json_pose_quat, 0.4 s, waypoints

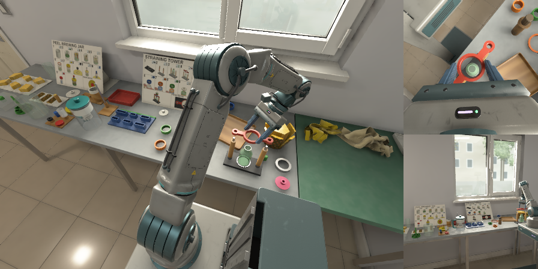R -101 -417 222, 41 39 -82, 69 -72 0, 67. Base. Head -72 49. Camera -52 76 733, 21 -63 -75, -95 -32 0
{"arm": {"position": [-0.101, -0.417, 0.222], "rotation": [0.111, -0.886, -0.355, -0.277], "gripper": 0.067}, "base": [0.000, 0.000, 0.000], "head": [-1.248, 0.850]}

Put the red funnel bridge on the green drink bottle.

{"arm": {"position": [-0.101, -0.419, 0.184], "gripper": 0.057}}
